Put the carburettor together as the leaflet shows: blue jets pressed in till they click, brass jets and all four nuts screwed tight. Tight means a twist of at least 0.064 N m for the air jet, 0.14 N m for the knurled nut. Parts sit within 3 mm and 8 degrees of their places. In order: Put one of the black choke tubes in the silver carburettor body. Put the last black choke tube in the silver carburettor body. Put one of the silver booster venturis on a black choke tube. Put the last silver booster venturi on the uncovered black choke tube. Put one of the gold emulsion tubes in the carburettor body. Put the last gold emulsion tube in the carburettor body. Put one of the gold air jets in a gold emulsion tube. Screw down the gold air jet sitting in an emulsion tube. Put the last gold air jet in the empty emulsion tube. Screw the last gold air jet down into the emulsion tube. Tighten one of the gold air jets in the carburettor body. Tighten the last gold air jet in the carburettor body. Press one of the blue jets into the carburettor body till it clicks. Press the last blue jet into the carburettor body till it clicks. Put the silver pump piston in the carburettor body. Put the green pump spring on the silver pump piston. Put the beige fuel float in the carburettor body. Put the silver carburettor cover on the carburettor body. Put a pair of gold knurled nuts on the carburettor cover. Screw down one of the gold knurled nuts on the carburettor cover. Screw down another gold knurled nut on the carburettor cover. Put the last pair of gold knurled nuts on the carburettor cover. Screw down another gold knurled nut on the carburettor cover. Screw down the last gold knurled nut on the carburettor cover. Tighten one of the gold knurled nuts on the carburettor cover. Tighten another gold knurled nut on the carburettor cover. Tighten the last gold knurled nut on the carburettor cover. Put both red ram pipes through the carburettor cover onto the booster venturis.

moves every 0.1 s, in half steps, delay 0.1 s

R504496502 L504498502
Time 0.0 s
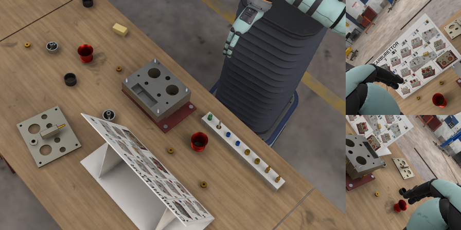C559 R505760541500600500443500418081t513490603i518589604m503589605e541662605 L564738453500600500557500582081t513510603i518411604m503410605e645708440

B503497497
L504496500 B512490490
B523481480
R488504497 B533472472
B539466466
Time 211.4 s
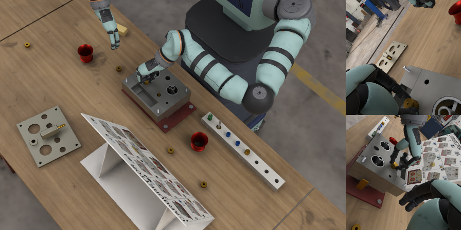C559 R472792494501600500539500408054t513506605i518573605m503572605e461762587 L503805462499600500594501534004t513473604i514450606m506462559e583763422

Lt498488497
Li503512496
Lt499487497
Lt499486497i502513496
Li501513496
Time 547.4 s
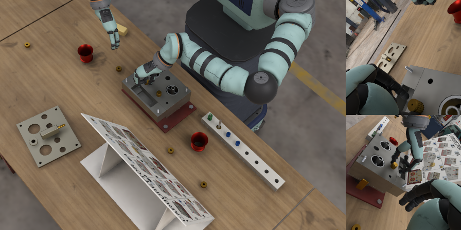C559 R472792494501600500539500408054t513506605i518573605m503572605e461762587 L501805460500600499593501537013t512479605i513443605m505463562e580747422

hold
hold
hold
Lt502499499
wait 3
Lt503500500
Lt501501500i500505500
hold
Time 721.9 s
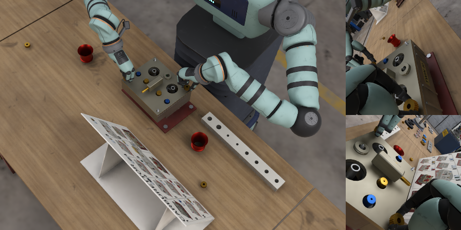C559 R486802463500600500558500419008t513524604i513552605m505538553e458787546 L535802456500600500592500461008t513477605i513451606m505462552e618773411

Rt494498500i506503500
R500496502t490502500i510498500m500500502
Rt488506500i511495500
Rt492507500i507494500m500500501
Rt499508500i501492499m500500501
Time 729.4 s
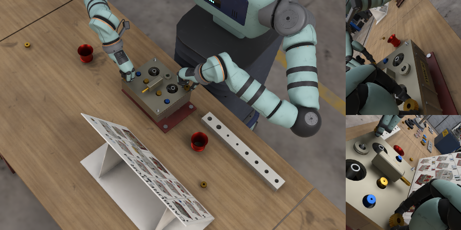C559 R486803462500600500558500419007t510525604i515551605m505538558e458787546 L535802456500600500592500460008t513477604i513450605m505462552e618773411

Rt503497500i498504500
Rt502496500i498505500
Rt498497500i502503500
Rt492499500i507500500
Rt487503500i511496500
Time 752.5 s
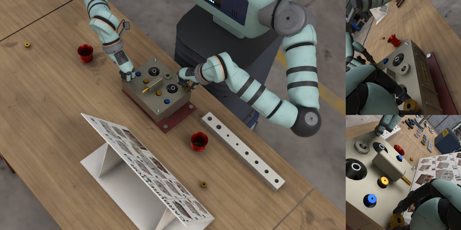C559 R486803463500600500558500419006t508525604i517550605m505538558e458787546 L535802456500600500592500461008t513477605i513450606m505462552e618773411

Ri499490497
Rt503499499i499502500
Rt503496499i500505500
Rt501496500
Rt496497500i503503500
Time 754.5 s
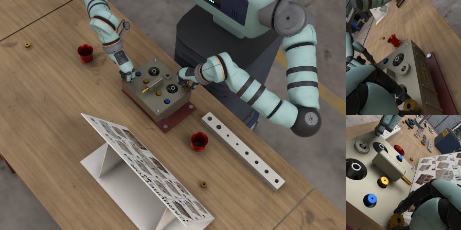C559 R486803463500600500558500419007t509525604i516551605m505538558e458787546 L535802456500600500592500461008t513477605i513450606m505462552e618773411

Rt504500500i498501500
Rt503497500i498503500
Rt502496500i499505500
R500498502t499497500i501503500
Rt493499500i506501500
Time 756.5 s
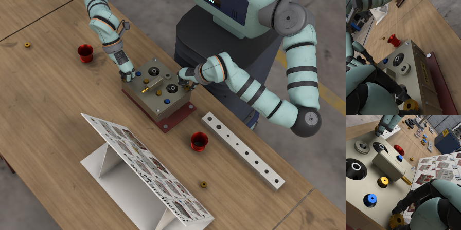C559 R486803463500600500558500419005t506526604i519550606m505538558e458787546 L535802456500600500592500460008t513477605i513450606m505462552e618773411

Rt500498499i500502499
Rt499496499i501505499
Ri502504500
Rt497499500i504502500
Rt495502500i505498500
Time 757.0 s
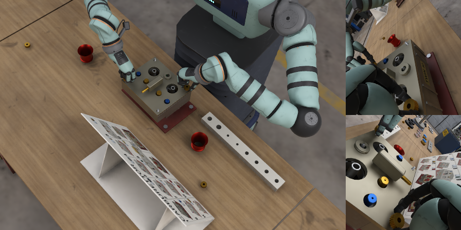C559 R486803463500600500558500419010t506523604i520554605m505538558e458787546 L535802456500600500592500460008t513477605i513450606m505462552e618773411

Rt494504500i506496500
Rt496505500i504495500
Rt501506500i500494499
Rt506509500i495491498
Rt509510499i493489497
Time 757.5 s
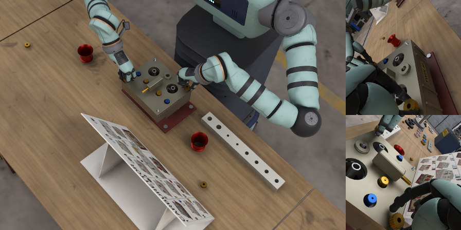C559 R486803463500600500558500419002t501528604i525548605m505538558e458787546 L535802456500600500592500460008t513477605i513450606m505462552e618773411

Rt509506500i495493498
hold
hold
Rt508507499
hold
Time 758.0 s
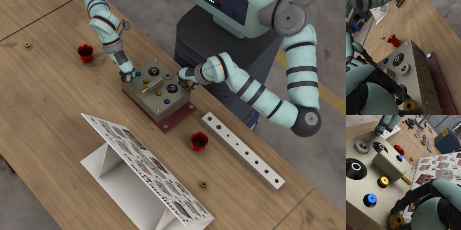C559 R486803463500600500558500419001t503528605i522547605m505538558e458787546 L535802456500600500592500460008t513477605i513450606m505462552e618773411

hold
Ri497493497
hold
hold
Rt505509498i498492497
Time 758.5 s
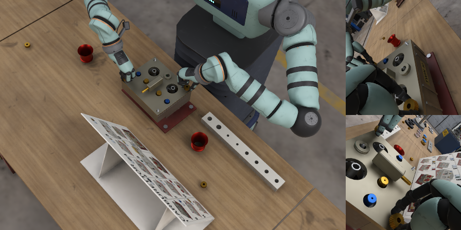C559 R486803463500600500558500419002t504528605i521548605m505538558e458787546 L535802456500600500592500460008t513477605i513450606m505462552e618773411

Rt501504499i500497499
Rt497498499i503502500
Rt497497500i503504500
Rt500495500i500505500
Rt505494500i495506500
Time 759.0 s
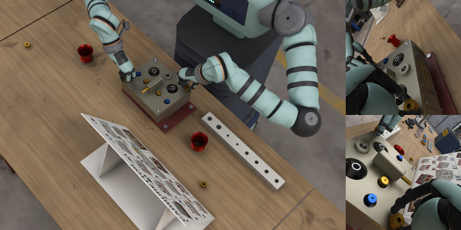C559 R486803463500600500558500419006t501526604i524551605m505538558e458787546 L535802456500600500592500460008t513477605i513450606m505462552e618773411

Rt509495500i491505500
Rt510496500i491503500
Rt500501500i500501500m500500501
Rt503500500i497502500m500499504
hold
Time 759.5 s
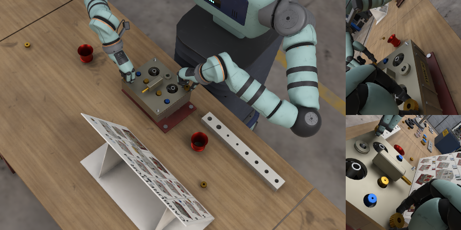C559 R486803463500600500558500419012t509522604i517556605m505537560e458787546 L535802456500600500592500460008t513477605i513450606m505462552e618773411

Rt504504500i496499500
Rt502505500i498496500
Rt501505500i500495500
Rt500499500i500494500
Rt500499500i500494500
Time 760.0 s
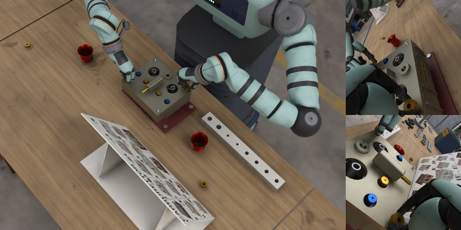C559 R486803463500600500558500419008t512524605i513553606m505536562e458787546 L535802456500600500592500460008t513477605i513450606m505462552e618773411

Rt500503499i500497499
Rt501509498i501495498m500500499
Rt501512497i501491496m500500497 L500498502
hold
Ri502491497m500500497
Rm500500497
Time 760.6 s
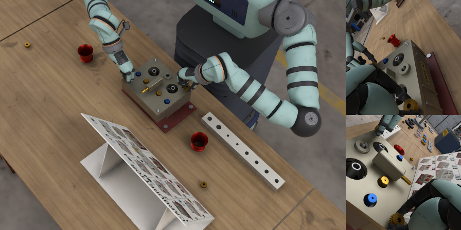C559 R486803463500600500558500419006t512525604i513551605m505537559e458787546 L535802456500600500592500460008t513477605i513450606m505462552e618773411

hold
Ri501491497m500500497
hold
hold
Rm500500498
hold
hold
Rm500501498
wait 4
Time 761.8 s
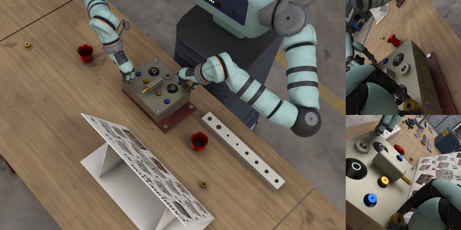C559 R486803463500600500558500419007t512525604i513552605m506538553e458787546 L535802456500600500592500460008t513477605i513450606m505462552e618773411

Rt501505499i501496499m500500501
Rt500496500i500504500m500500502
Rt498495500i501505500m500500503
Rt494497500i505503500
Rt490501500i510499500m500500502
Rt488505500i511495500
Rt492507500i508493500m500500501
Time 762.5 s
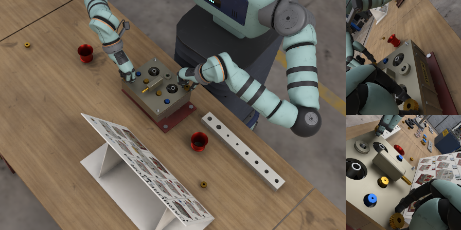C559 R486803463500600500558500419011t503523605i522554605m506538556e458787546 L535802456500600500592500460008t513477605i513450606m505462552e618773411

Rt499508500i502492499m500500501
Rt506510499i496490498
Rt509511499i493489497m500500501
Rt510507500i495493498 Lt500489497
Rt509506499
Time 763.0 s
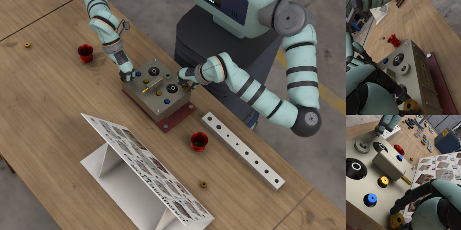C559 R486803463500600500558500419000t502529605i522547605m505538557e458787546 L535802456500600500592500460008t513477605i513450606m505462552e618773411

Rt509506499i496493497m500500501
Rt510507498
Rt510508497i495493496
Rt510509497i495492496
Rt510509497
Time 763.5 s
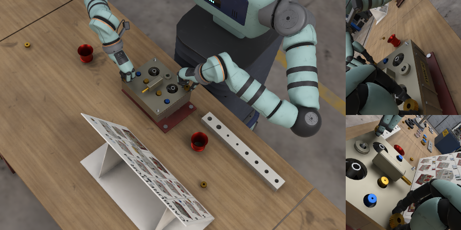C559 R486803463500600500558500419005t507526605i518550605m505538558e458787546 L535802456500600500592500461008t513477604i513450606m505462552e618773411

Rt509510497i497491497
hold
Rt503499500i498501500
Rt502496500i499504500
Ri499505499
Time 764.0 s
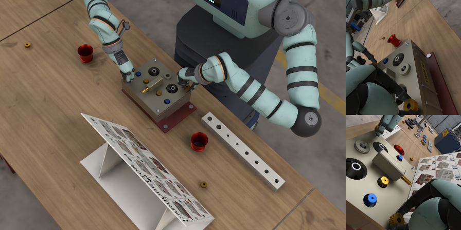C559 R486803463500600500558500419009t512523605i513553606m506538558e458787546 L535802456500600500592500461008t513477604i513450606m505462552e618773411

Rt498497499i503503499
Rt491500500i508500500
Rt488504499i512496500
Rt488506500i511494500
Rt495508500i505493500
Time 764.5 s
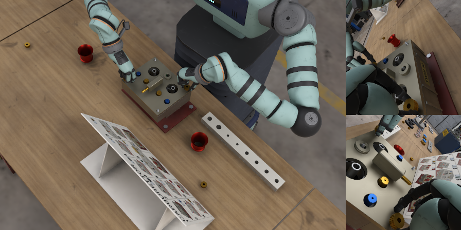C559 R486803463500600500558500419009t502524604i524552605m505538558e458787546 L535802456500600500592500461008t513477604i513450606m505462552e618773411

Rt503510500i498491499
Rt509512499i494489497
Rt510507499i494491497
R502498502i495493497
Rt509506499
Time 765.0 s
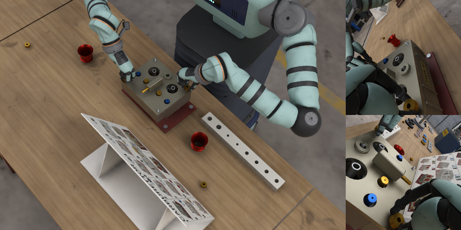C559 R486803463500600500558500419001t503529605i522547605m505538558e458787546 L535802456500600500592500461008t513477604i513450606m505462552e618773411

Rt510507498i496493497
Ri496493497
Rt510508497i495493496
Rt510509497
Rt510510497i496491497
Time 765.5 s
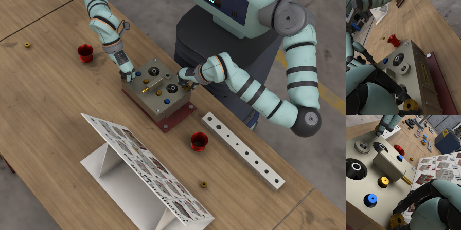C559 R486803463500600500558500419006t507526604i517550605m505538558e458787546 L535802456500600500592500461008t513477604i513450606m505462552e618773411

Rt509511497
Rt505500500i498501500
Rt503498500i499503500
Rt502496500i499505500
Rt499497500i501504500
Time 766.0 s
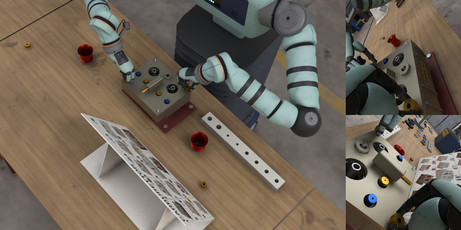C559 R486803463500600500558500419011t513523605i513554606m506538558e458787546 L535802456500600500592500461008t513477604i513450606m505462552e618773411

Rt494499500i506501500
Rt489503500i511497500
Rt488506499i512494499
Rt492507499i507493499
Rt499509499i500492498
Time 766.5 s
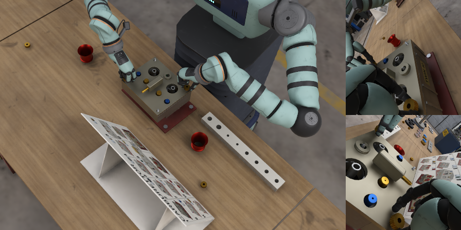C559 R486803463500600500558500419006t501526604i525551605m505538558e458787546 L535802456500600500592500461008t513477604i513450606m505462552e618773411

Rt506510499i495490498
Rt509511499i494489497
Rt510507500i496493498
Rt509507499i496493497
Rt510507499i496494497
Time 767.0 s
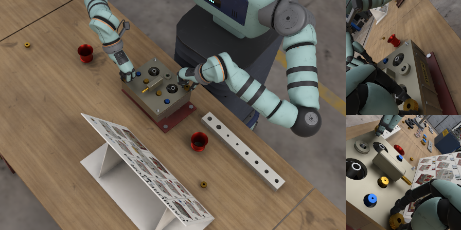C559 R486803463500600500558500419001t503529605i522547605m505538558e458787546 L535802456500600500592500461008t513477604i513450606m505462552e618773411

Rt510507498i495493497 Lt502489497
Rt511508498i495493497
Rt511509497i495492497
hold
Rt510511496i498491496
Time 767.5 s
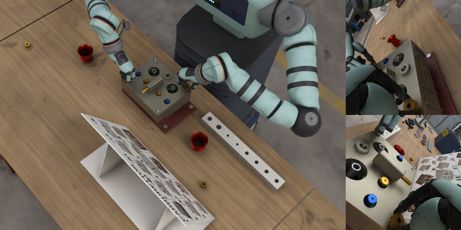C559 R486803463500600500558500419006t508525605i516550606m505538558e458787546 L535802456500600500592500460008t513477604i513450606m505462552e618773411

Ri499490496
Rt505499500i498502500
Rt503496500i498505500
Rt501496500
Rt496498500i504503500
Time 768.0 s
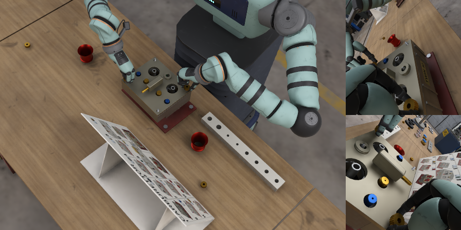C559 R486803463500600500558500419012t513522605i513554605m506538558e458787546 L535802456500600500592500460008t513477604i513450606m505462552e618773411

Rt490501500i509499500
Rt487505500i512496500
Rt489507500i509493500
Rt496508499i503493499
Rt504510499i497490498
